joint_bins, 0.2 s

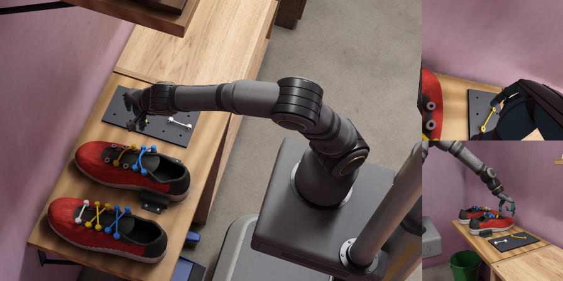R joints -45 29 -43 109 -16 26 64, 529 -4 117, -2 2 -100, 75 -66 -3, 34, tips 13 7 105, 13 71 106, 5 37 62. Torso joints 458. Base. Camera 217 901 1515, 7 -54 -84, -95 -30 11

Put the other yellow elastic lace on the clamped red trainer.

151 141 134 128 133 110 122 111 128 128 128 128 128 128 128 128 128 128 128 128 128
